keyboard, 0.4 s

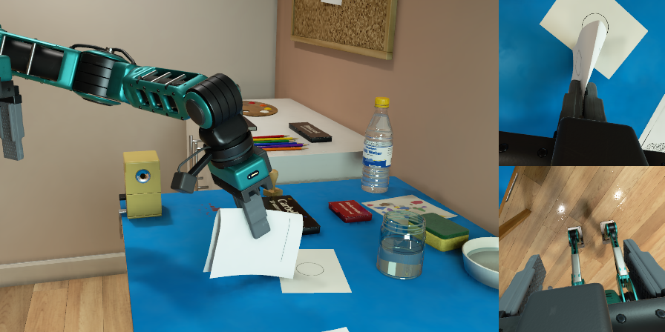R -332 188 626, 0 100 0, -50 0 -87, 94. L 16 323 744, 30 94 17, 50 0 -87, 6. Camera 415, 0 29 96, 100 -2 0

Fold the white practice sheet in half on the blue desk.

L> a3 r1 w1 k2 l1 x1
